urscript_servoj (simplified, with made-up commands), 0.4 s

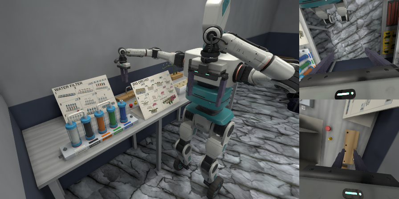R joints 99 103 -90 80 -93 98 -30, 270 -683 988, 1 0 -100, 12 -99 0, 36. L joints 111 37 -74 98 113 -115 68, 406 170 1185, 0 0 -100, 0 100 0, 128. Torso joints 388. Base. Camera 982 476 1516, -57 -66 -48, -75 66 -2
right: servoj([1.7294, 1.7895, -1.5734, 1.3897, -1.6283, 1.7089, -0.5199])
right: rq_move(184)
left: servoj([1.9416, 0.6499, -1.2986, 1.7105, 1.9675, -2.0006, 1.1905])
left: rq_move(0)
set_torso([0.388])
set_base([0.000, 0.000, 0.0000])

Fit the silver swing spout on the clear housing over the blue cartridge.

right: servoj([1.7056, 1.8518, -1.6676, 1.3389, -1.6124, 1.5892, -0.6345])
left: servoj([1.9417, 0.6498, -1.2987, 1.7114, 1.9669, -2.0002, 1.1907])
set_torso([0.389])
